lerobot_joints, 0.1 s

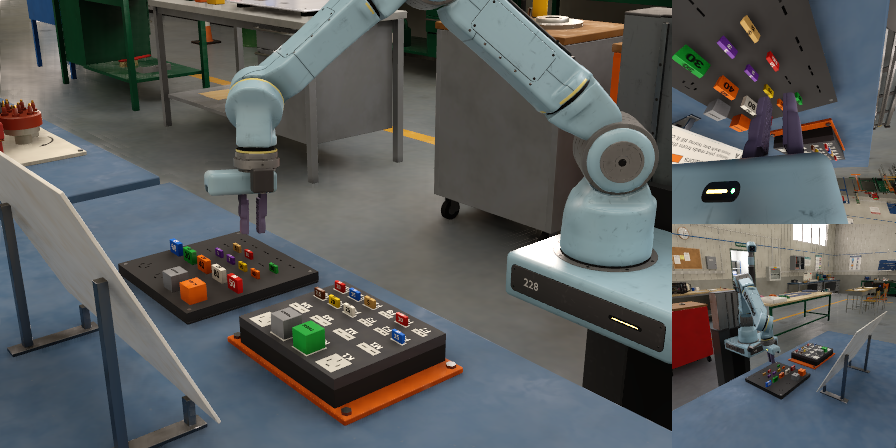R joints 43 42 18 89 -21 56 -113, 563 -280 79, 10 8 -99, -95 30 -8, 14. Torso joints 510. Base. Camera 1204 792 537, -56 -75 -35, -80 60 -2
{"j1.pos": 42.8, "j2.pos": 41.5, "j3.pos": 17.8, "j4.pos": 89.2, "j5.pos": -21.2, "j6.pos": 55.9, "j7.pos": -113.0, "grip.pos": 19, "t1.pos": 509.6, "forward.pos": 0.0, "left.pos": 0.0, "turn_left.pos": 0.0}

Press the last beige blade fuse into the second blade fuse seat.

{"j1.pos": 43.3, "j2.pos": 45.0, "j3.pos": 17.2, "j4.pos": 83.5, "j5.pos": -28.2, "j6.pos": 61.3, "j7.pos": -123.6, "grip.pos": 19, "t1.pos": 509.6, "forward.pos": 0.0, "left.pos": 0.2, "turn_left.pos": 0.0}
